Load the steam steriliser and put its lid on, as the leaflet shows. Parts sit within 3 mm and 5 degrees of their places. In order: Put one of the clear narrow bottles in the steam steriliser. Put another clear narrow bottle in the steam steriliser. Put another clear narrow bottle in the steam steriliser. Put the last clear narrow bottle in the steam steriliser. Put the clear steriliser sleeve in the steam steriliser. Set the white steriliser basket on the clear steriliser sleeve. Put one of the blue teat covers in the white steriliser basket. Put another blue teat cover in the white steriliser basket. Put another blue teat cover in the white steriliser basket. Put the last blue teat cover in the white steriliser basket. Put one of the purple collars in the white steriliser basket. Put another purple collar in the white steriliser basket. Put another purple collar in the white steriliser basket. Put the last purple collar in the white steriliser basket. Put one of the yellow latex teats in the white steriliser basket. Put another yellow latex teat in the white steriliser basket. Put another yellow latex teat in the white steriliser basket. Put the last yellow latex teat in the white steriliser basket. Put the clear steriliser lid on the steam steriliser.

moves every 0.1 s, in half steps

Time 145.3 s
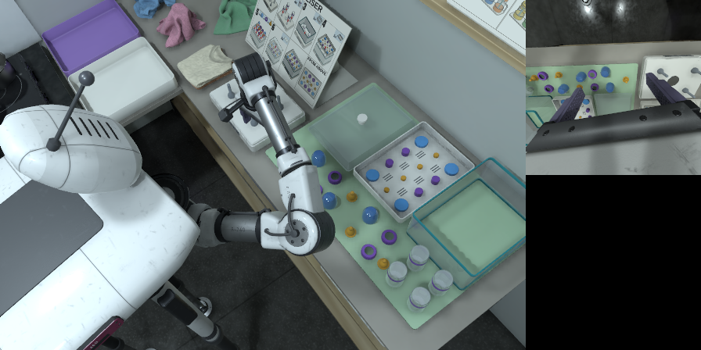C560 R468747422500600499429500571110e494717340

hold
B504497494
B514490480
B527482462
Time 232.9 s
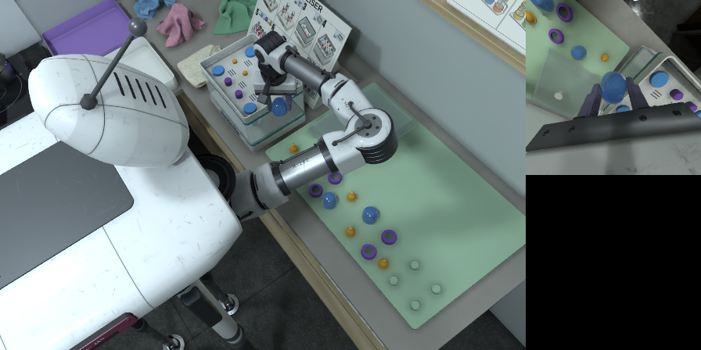C560 R476764457500600499401500512044e528697383

R463472606502508501500
R463480606503508499500
R463488606501508498500e450504596
R464496609500508500500e443502593
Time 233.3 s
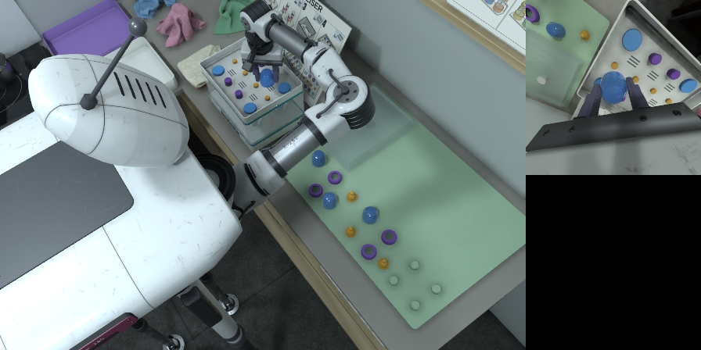C560 R468759479500600499402500518044e518696405

R464500609502506501500
R464506609503506499500
R465512607503508499500
R466520605503508499500e423524579
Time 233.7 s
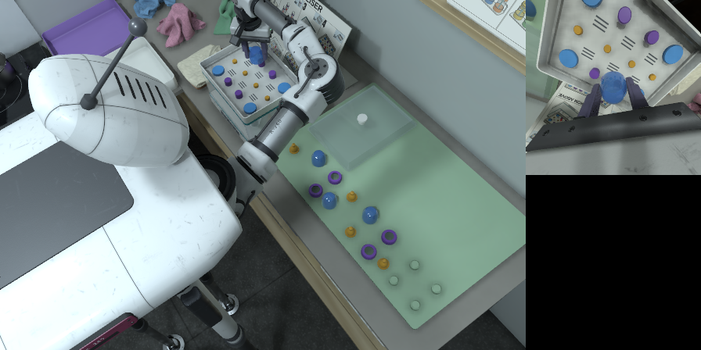C560 R460760502500600499403500523044e504700424

R467526602e417522572
R473530584503502499500
R480534563
R491532535
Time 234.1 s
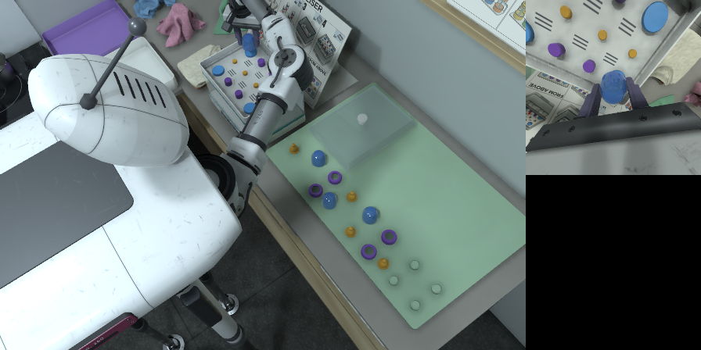C560 R454766520500600499403500526044e488706437

R500528515
R503518503
R502510501
hold
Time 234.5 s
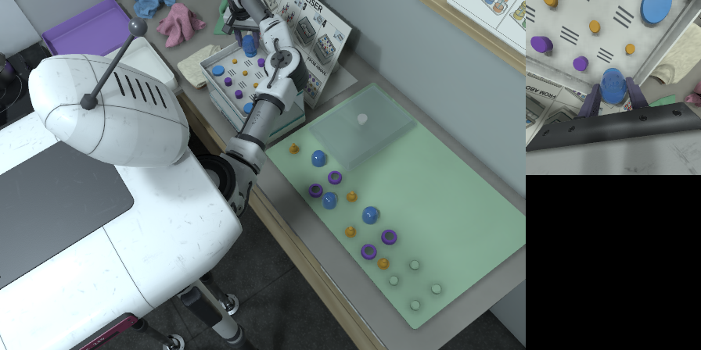C560 R454770522500600500403500526044e486708438

hold
hold
R501514498
R502526496
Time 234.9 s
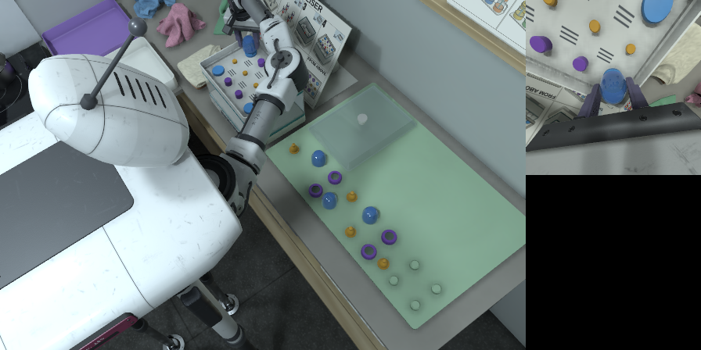C560 R454771522500600500403500526044e487709438

R501528498
R500520500
R500512500
hold
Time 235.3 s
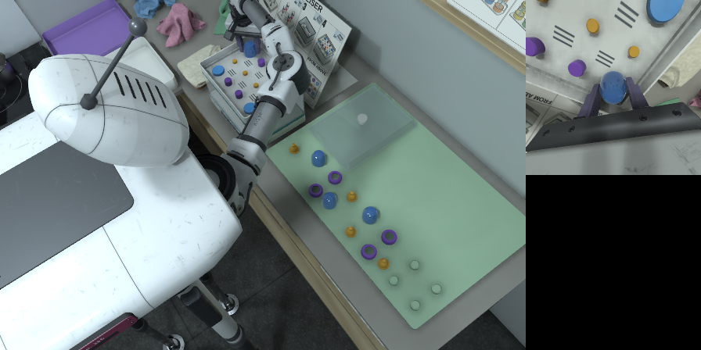C560 R454775522500600500403500526044e487712438

hold
hold
R500500500498502499514
R500500500498502499509
R500500500500500500500
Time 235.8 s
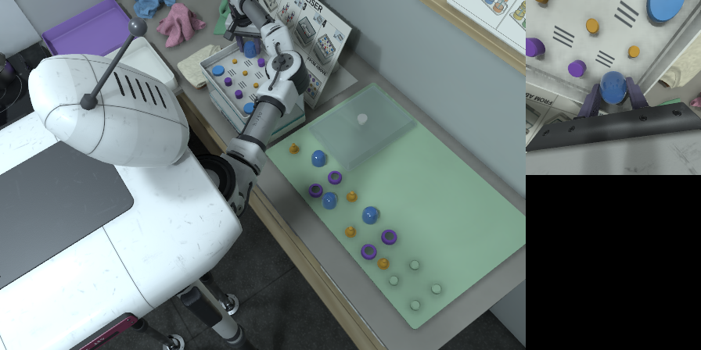C560 R454776522500600499404500526044e487712438

hold
hold
hold
hold
hold
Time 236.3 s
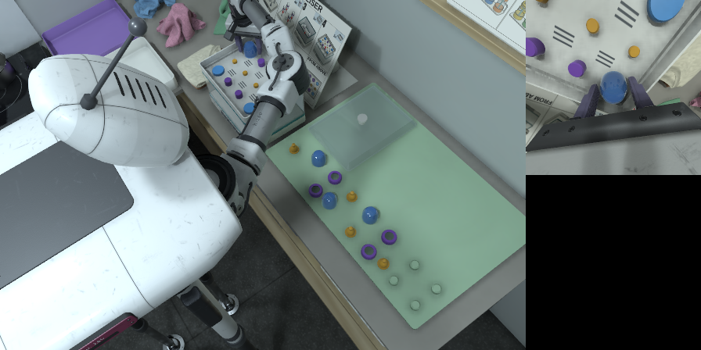C560 R454776522500600500403500526053e487712438

R500478500
R501452498e497468497
R508424486500504500500
R518412469500506500500
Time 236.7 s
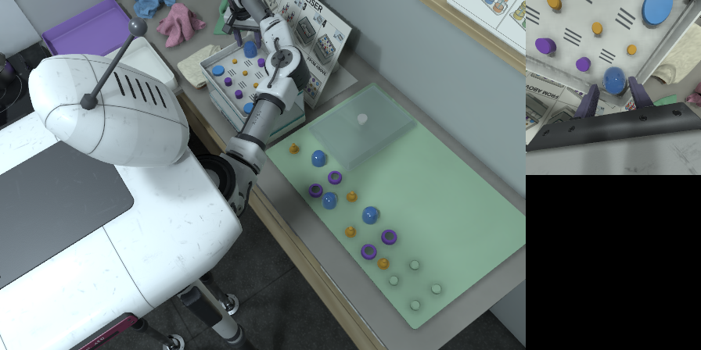C560 R455766521500600500404500527053e488706437

R535422443500512500500
R546442422500518500500e574452434
R555466408499522502500e581458423
R557482403499522502500e580470415
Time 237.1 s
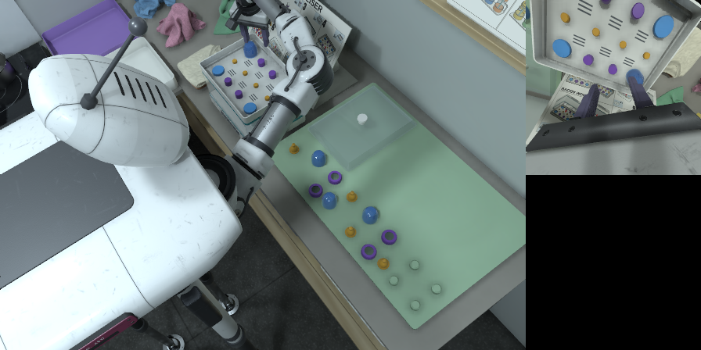C560 R464753506500600501408500538053e502696424

R558498401497522501500e575482411
R560508402497522501500e567484410
R560518402497522501500e562490407
R557524403498520499500e556496405
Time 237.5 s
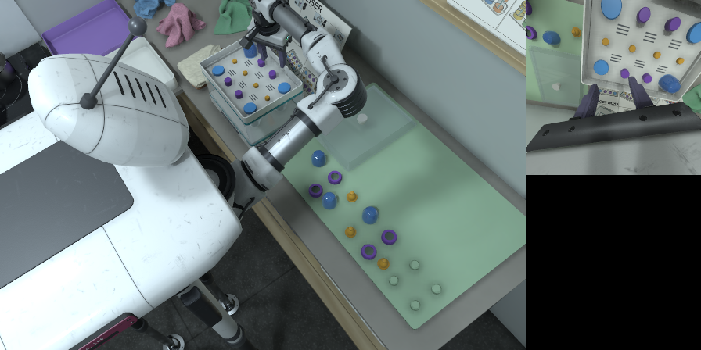C560 R476754485500600500415500553053e517693404

R556532405500520500500e548498403
R556538405499522502500e542502403
R555544408497522501500e537506405
R553550412497522501500
